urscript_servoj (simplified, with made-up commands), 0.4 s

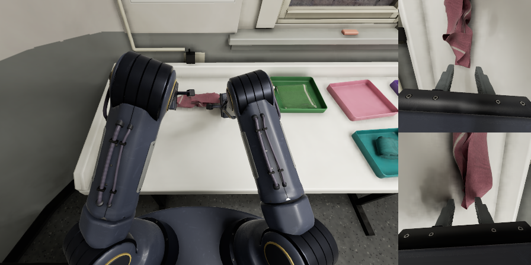R joints -24 72 -34 82 -27 -16 -54, 701 -114 33, 73 11 -67, 66 10 74, 38. L joints -40 58 -46 92 57 15 -133, 635 108 132, 57 -6 -82, -81 9 -57, 40. Torso joints 596. Base. Head 0 56. Camera 45 0 747, 56 0 -83, 0 -100 0
right: servoj([-0.4142, 1.2615, -0.5946, 1.4242, -0.4630, -0.2841, -0.9394])
right: rq_move(168)
left: servoj([-0.6979, 1.0070, -0.7966, 1.6048, 0.9876, 0.2555, -2.3189])
left: rq_move(163)
set_torso([0.596])
set_base([0.000, 0.000, 0.0000])
set_head([0.0012, 0.9792])

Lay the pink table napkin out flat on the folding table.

right: servoj([-0.3697, 1.2867, -0.5578, 1.3229, -0.4952, -0.2294, -0.9314])
right: rq_move(187)
set_head([-0.0003, 0.9785])
